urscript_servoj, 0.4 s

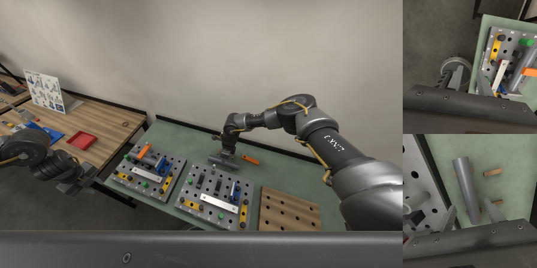R joints 80 10 -125 76 -52 -2 -91, 529 -141 92, 1 0 -100, 94 -35 1, 64. L joints 89 78 -113 130 -71 -16 25, 310 449 227, 0 0 -100, 91 -42 0, 32. Torso joints 941. Base. Head 0 51. Camera 126 0 811, 63 0 -78, 0 -100 0
servoj([1.3913, 0.1753, -2.1842, 1.3249, -0.9065, -0.0341, -1.5896]) # right
rq_move(106) # right
servoj([1.5461, 1.3626, -1.9762, 2.2736, -1.2350, -0.2775, 0.4318]) # left
rq_move(181) # left
set_torso([0.941])
set_base([0.000, 0.000, 0.0000])
set_head([0.0014, 0.8917])

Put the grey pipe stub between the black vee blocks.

servoj([1.2777, 0.1487, -2.1575, 1.1730, -0.8861, -0.0513, -1.6897]) # right
servoj([1.5441, 1.3629, -1.9770, 2.2714, -1.2321, -0.2785, 0.4286]) # left
set_base([0.000, 0.000, 0.0002])
